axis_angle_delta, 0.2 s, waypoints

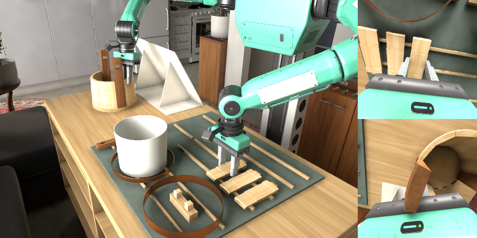R 561 -380 128, 12 6 -99, 27 -96 -3, 14. L 611 231 36, -3 0 -100, -16 -99 0, 41. Base. Camera 1166 650 541, -59 -67 -45, -75 66 0

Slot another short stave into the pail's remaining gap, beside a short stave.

right position: 0.0 0.0 0.0; gripper: 2.8
left position: -0.1 -1.0 2.6; rotation: 0.08 -0.97 0.24 2.1; gripper: 3.1
base: 0.0 0.0 0.0
